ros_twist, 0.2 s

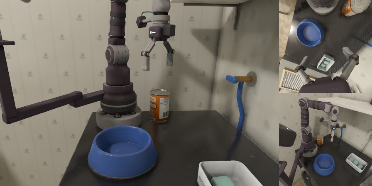R 206 -42 236, 0 0 -100, 0 100 0, 92. Camera 496 -443 321, -63 71 -30, 75 66 1

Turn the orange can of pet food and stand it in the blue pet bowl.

twist: {linear: {x: -0.032, y: 0.075, z: -0.101}, angular: {x: 0.00, y: 0.00, z: 0.00}}
gripper: {position: 0.092}
